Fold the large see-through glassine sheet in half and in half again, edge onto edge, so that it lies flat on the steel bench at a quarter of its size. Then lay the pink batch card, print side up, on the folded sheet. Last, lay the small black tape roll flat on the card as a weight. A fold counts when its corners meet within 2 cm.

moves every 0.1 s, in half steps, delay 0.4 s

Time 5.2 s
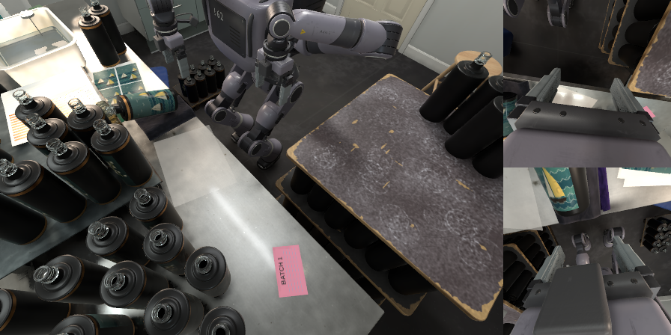C558 R441637439501600500436500577094e413583506 L521628400500600499565499424094e591589410

hold
R500496500 L500496500
R500486500e500486500 L500486500e500486500
R500472500e500470500 L500472500e500472500
R500460500e500460500 L500460500e500460500
R500450500e502456501 L500450500e499454502
R500452500e502456501 L500452500e499454502
R500458500e500460500 L500458500e500458500
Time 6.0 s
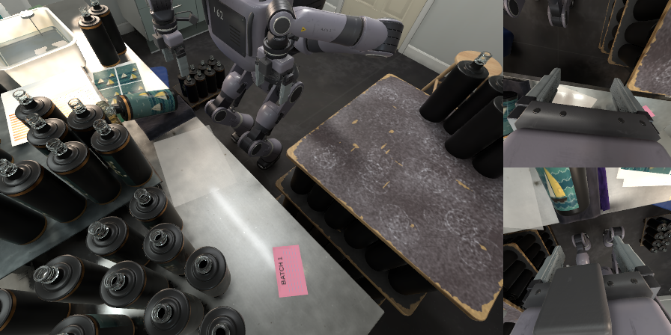C558 R441635439501600500436500577094e413582506 L521626400500600499565499424094e591588410

R500458500e500460500 L500458500e500458500
R500458500e500458500 L500458500e500458500
R500460500e500458500 L500460500e500460500
R500460500e500460500 L500460500e500460500
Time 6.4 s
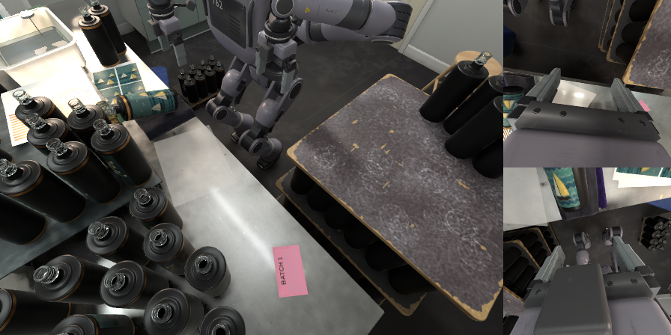C558 R441625439501600500436500577094e413573506 L521615400500600499565499424094e591578410

R500462500e500462500 L500462500e500460500
R500460500e500460500 L500462500e500460500
R500460500e500460500 L500460500e500460500
R500464500e500462500 L500464500e501462498
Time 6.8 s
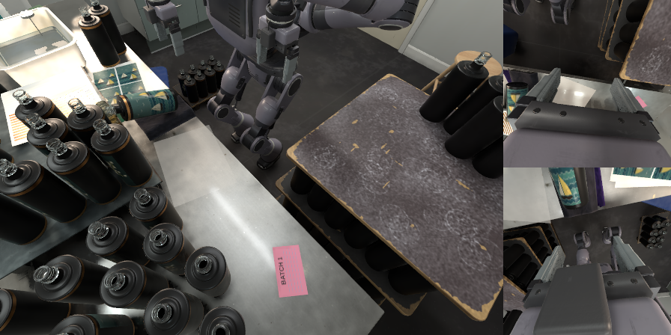C558 R441615439501600500436500577094e413564506 L521606400500600499565499424094e591569410

R500474500e498466499 L500474500e500468496
R500486500e498480499 L500486500e500482496
L500496500
hold
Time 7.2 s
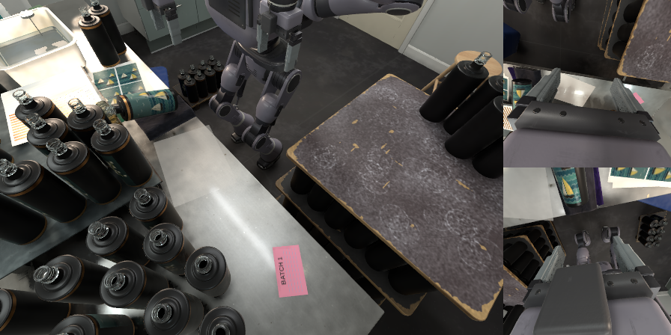C558 R441607439501600500436500577094e413555506 L521597400500600499565499424094e591560410

hold
hold
R500500500
hold
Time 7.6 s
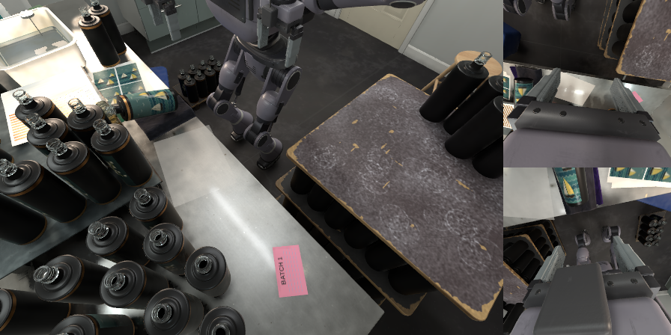C558 R441604439501600500436500577094e413550506 L521595400500600499565499424094e591556410

L499502497502502501500
L499506495502504504500
L498510492504506505500e504512498
L497514489503508507500e505514499
L495516485505512508500e506522494
L493522481505516510500e503530490
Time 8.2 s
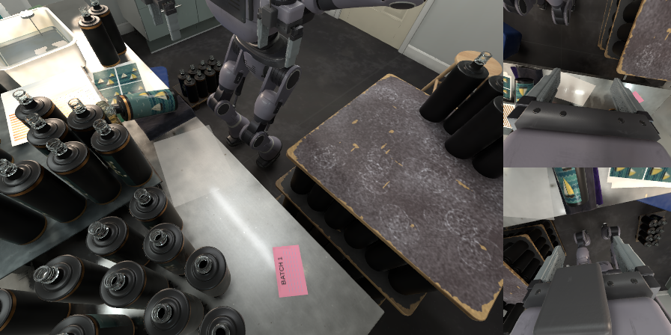C558 R441604439501600500436500577094e413550506 L521595400499600500564500424094e591557409

L491528480507518511500e505538489
L487532483506520513500e501542487
L483534482506524513500e498540485
L476538481506528513500e493540481
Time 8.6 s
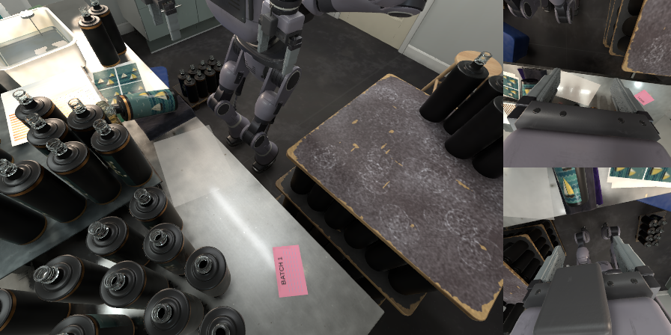C558 R441604439501600500436500577094e413550506 L521599397494600504558507419094e592561408

L473544483504532512500e486542477
L469546486503534514500e484546476
L463546487501536514500e481542474
L458550488499540513500e472538473
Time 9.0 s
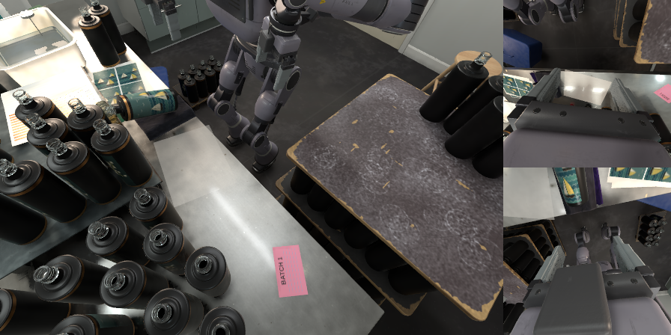C558 R441604439501600500436500577094e413550506 L517606392485598511542516411094e593569405

L455550494498544511500e466536472
Re501500498 L453550497497546510500e461532472
L450548498492548509500e459524471
L452546499489548507500e454516472
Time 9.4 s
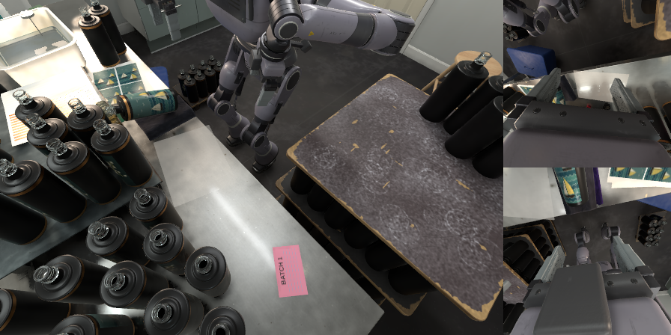C558 R441604439501600500436500577094e413550506 L510616389479596518515521403094e589579400

Re500498500 L454546502488548504500e453508474
L455542501489548503500e453500474
L459536498487548502500e449498476
L465534495484546500500e451496480
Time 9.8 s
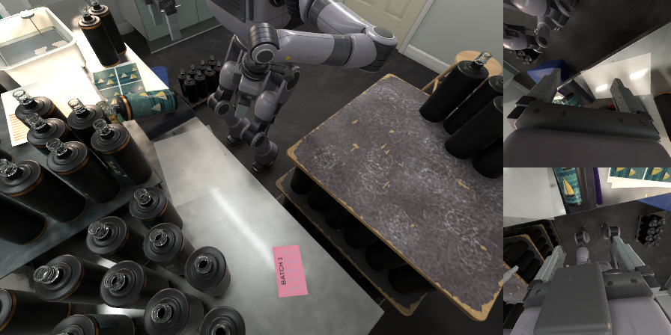C558 R441604439501600500436500577094e413550506 L499628388480596522478517404094e580586394

L471532494482544499500e457488483
L475526492483542497500e460484485
L478522489484538495500e463484487
Re500500500 L484520488486534496500e467482492
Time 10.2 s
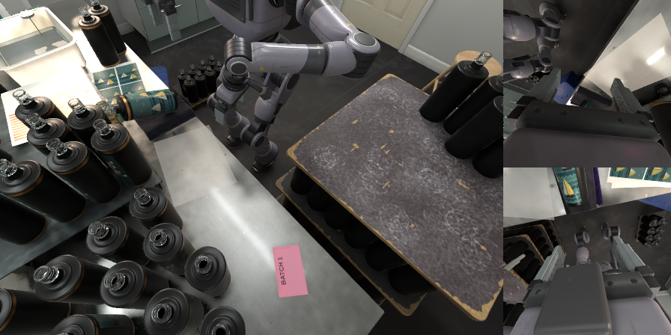C558 R441604439501600500436500577094e413550506 L490637388486597519444509417094e569587388

L488514486487530494500e471480494
L490510485487526494500e477480495
L494508487489522495500e483484497
L496506491491516495500e485486498
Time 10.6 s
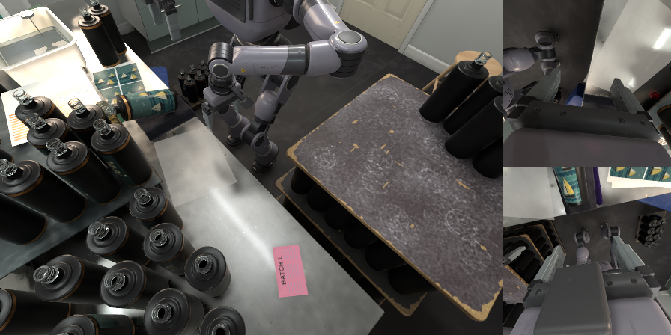C558 R441604439501600500436500577094e413550506 L484642386494599510422502438094e560584385

L498504492495512497500
L499502495497508498500
hold
hold
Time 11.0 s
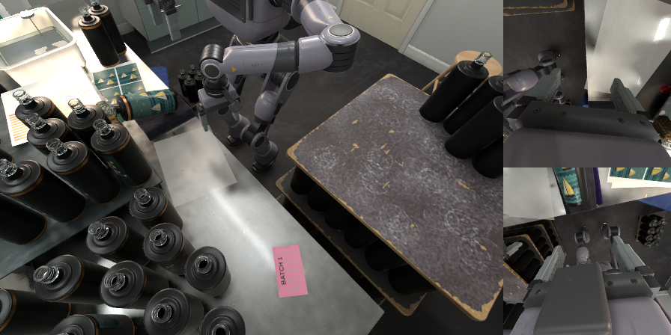C558 R441604439501600500436500577094e413550506 L483645383499600502411500454094e554580384

L485514491
L469528479
L455540470
L447548463
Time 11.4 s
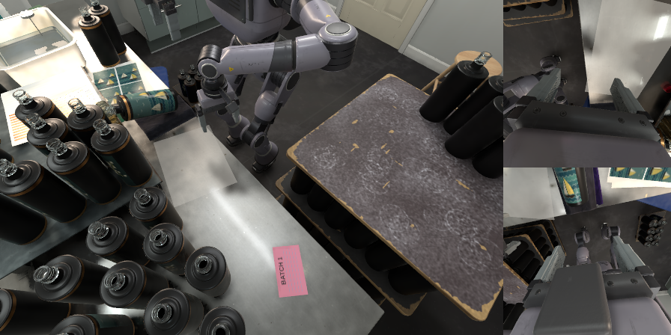C558 R441604439501600500436500577094e413550506 L482645382500600500409500458094e553579384

L442554460
L441554459499500502500e431518502
L442552460
L446548462
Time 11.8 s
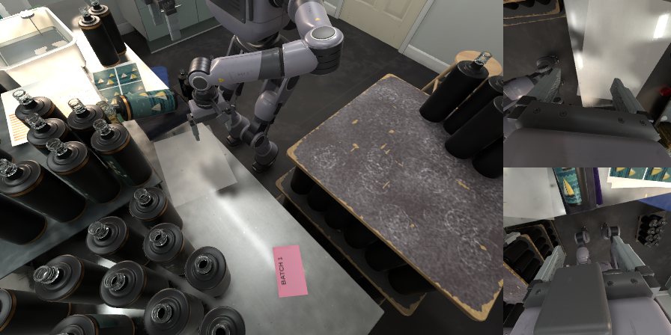C558 R441604439500600500436500577094e413550506 L475652377501600500409501458094e546581383

L457546471
L469540481
L485536491
L496530495
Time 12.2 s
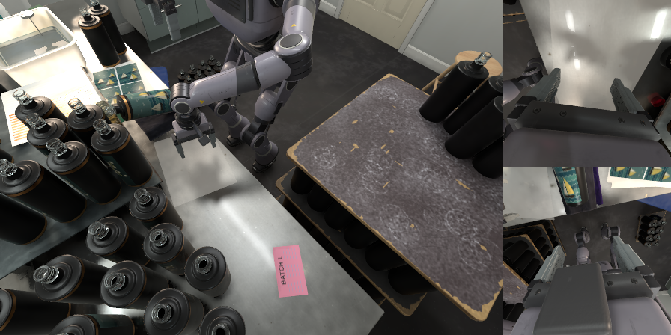C558 R441604439500600500436500577094e413550506 L462664368501600500409501458094e530586384

L499518497
hold
hold
hold
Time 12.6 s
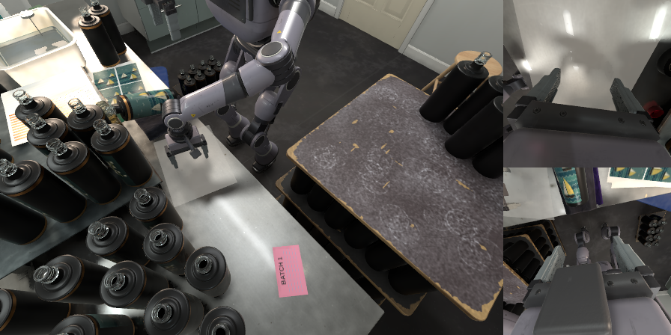C558 R441604439501600500436500577094e413550506 L457673365501600500409501458094e521592386

L500500500502500501500
L500502500
L500504500
L500506500
L500506500
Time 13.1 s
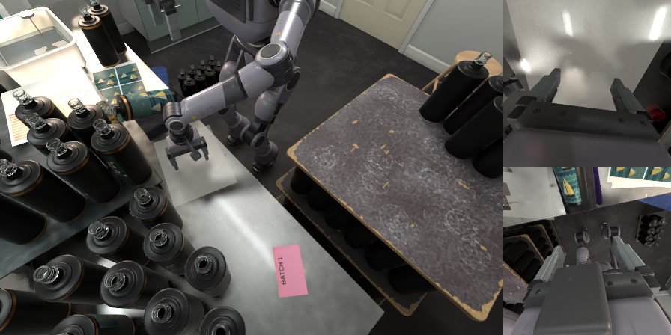C558 R441604439501600500436500577094e413550506 L457674365500600500409500458094e520593386

L500506500
hold
L500506500
hold
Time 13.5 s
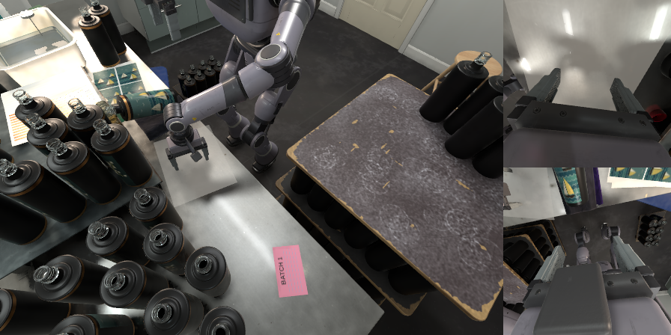C558 R441604439501600500436500577094e413550506 L457675365500600501409500458094e520594386

hold
L500500500
L502498501
L502498501500498500500
L502500501500496500500
L500504500
L502508501500498500500
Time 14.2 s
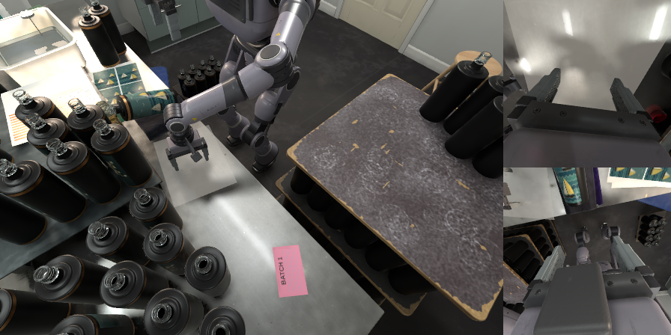C558 R441604439501600500436500577094e413550506 L457675365500600500409500458094e520594386

L512506512500492500500
L525506525500482500500
L535506531500476500500
L540508534502472501500
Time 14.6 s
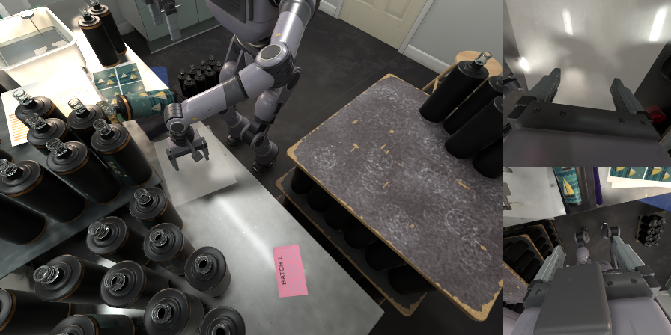C558 R441604439501600500436500577094e413550506 L457675365500600500410500456094e520594386

L543508533500476500500
L543508533500482500500
L543508533e541488494
L545508534e540490496
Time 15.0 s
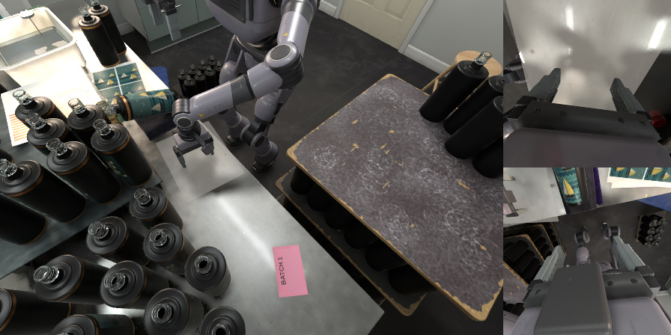C558 R441604439501600500436500577094e413550506 L462675370499600500417500444094e526593385

L545508534
L545508534
L541508532
L534506525
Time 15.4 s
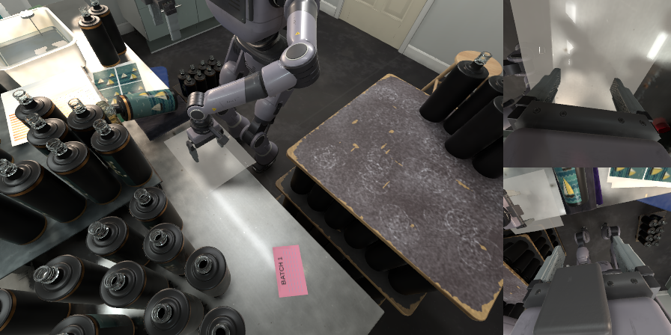C558 R441604439501600500436500577094e413550506 L471675377499600500424500436094e535591383

L521506515
hold
L505506503
hold
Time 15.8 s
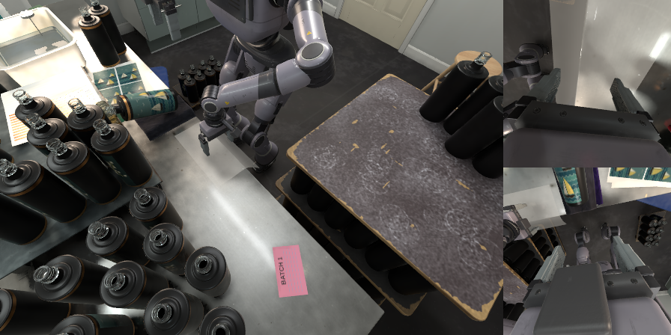C558 R441604439501600500436500577094e413550506 L479675383498600499424498436094e544590383

hold
hold
hold
L503510502494498506500
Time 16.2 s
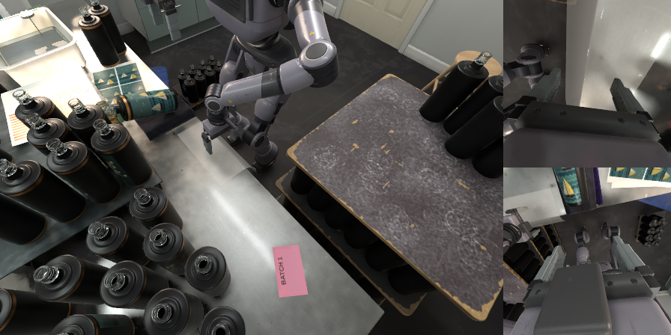C558 R441604439501600500436500577094e413550506 L481675385498600499424498436094e546590383

L503516502486496515500
L503520499482496522500
L501520498480498525500
L501520498478500524500
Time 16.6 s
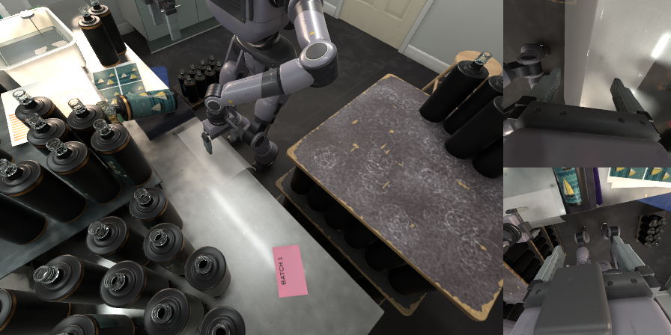C558 R441604439501600500436500577094e413550506 L481675385498600499424497436094e547590383

L499520497478500524493
L495518497479498527500
L493516496479498527486
L494514494478500524500
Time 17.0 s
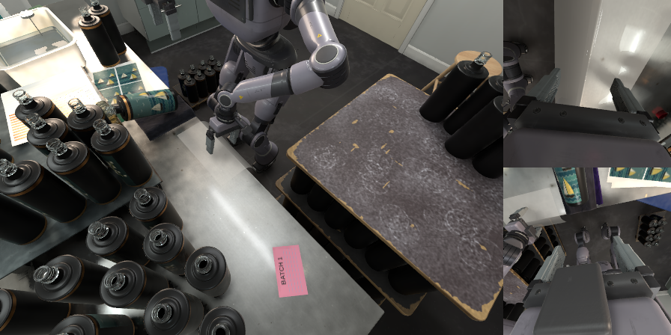C558 R441604439501600500436500577094e413550506 L480678384480596483427473436094e553592384

L496514495482500522490
L495512497486500519490
L500514500488500516496e502514504
L502510501489500514500
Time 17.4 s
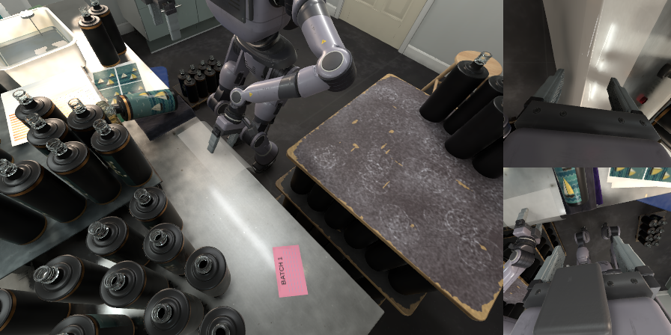C558 R441604439501600500436501577094e413550506 L479680383461585466436448443081e559596386

L504510505491500511490
L508506507492500509500
L511508509495500509490
L513506510495498509500
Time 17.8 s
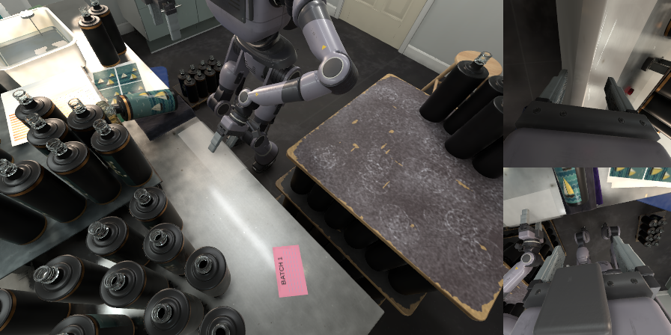C558 R441604439501600500436500577094e413550506 L478681382448573455445431452070e562600387

L516508512494498506490
L516504512494500506500
L516506512496500507490
L514504511495500509500
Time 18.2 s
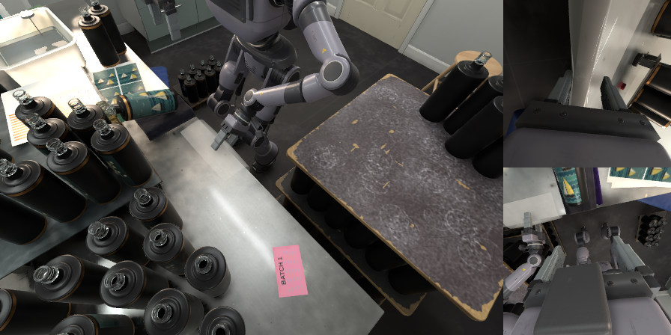C558 R441604439501600500436501577094e413550506 L479680383442564450452423458054e564602389

L514506511495500509490
L516500512496500507500
L520500517498500503490
L520494517497500505490
